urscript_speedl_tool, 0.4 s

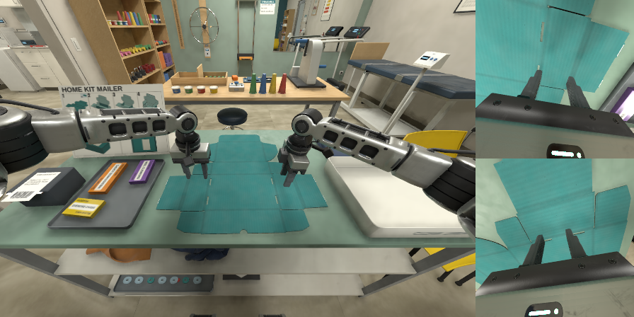R 164 399 375, -7 100 1, -1 0 -100, 43. L -142 398 388, 1 100 0, -100 1 1, 49. Base. Head 0 40. Camera 454, 0 64 77, 100 0 0

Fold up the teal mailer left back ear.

speedl(in_tool([-0.217, -0.088, 0.015, -0.02, -0.72, -0.03]), a=5) # right
rq_move(51) # right
speedl(in_tool([-0.169, 0.041, 0.013, 0.11, -0.01, -0.05]), a=5) # left
rq_move(125) # left
set_base([0.000, 0.000, 0.000])
set_head([0.00, 0.00])
